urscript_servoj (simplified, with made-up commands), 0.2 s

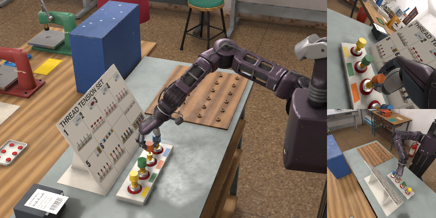R joints 107 26 -114 92 77 -45 50, 579 -13 104, 0 0 -100, 90 45 0, 22, tips 14 21 105, 18 56 105, 3 57 105, -11 51 102, -23 53 92. Torso joints 605. Base. Camera 276 1222 1127, 16 -81 -57, -98 -19 -2
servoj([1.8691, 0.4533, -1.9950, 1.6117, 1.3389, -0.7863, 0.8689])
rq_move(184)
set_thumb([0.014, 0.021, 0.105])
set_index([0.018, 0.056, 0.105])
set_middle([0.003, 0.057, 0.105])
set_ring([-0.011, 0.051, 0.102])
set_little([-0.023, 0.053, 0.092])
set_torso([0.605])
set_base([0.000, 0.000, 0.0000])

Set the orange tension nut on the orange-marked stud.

servoj([1.8525, 0.4535, -2.0001, 1.6135, 1.3126, -0.7760, 0.8850])
rq_move(232)
set_thumb([0.014, 0.032, 0.102])
set_index([0.017, 0.050, 0.104])
set_middle([0.004, 0.052, 0.104])
set_ring([-0.011, 0.052, 0.102])
set_base([0.000, 0.000, -0.0003])
